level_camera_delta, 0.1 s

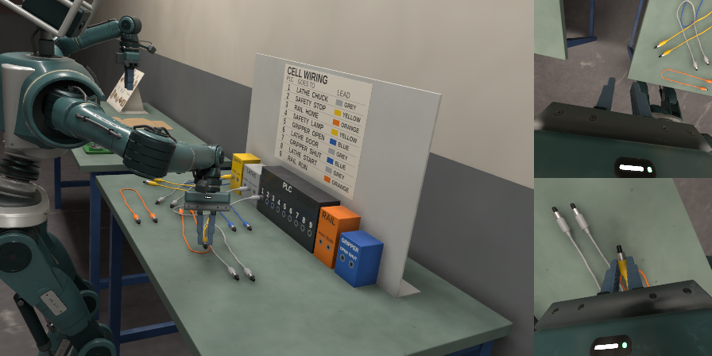R -96 525 1127, 6 94 -33, -99 0 -17, 14. L -467 258 1769, 0 100 0, 47 0 -88, 28. Base. Camera 572, 3 29 96, 99 -11 0

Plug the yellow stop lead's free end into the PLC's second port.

R503463511499474500487 L500500500
